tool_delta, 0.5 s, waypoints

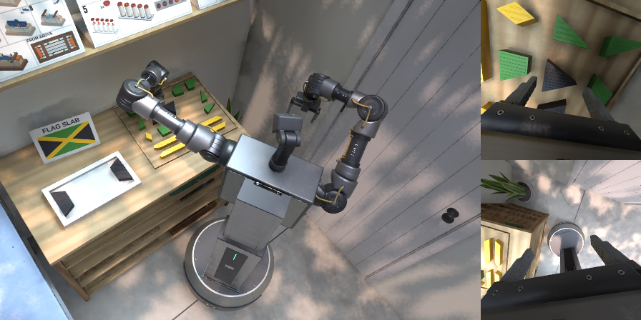R 517 1300 1095, 0 100 0, 93 0 -36, 110. L -173 1508 1192, 0 100 0, -64 0 77, 89. Base. Camera 1574, 15 84 53, 98 -17 0

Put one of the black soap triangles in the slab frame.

R500500500 L500501529500500500500 B500500500
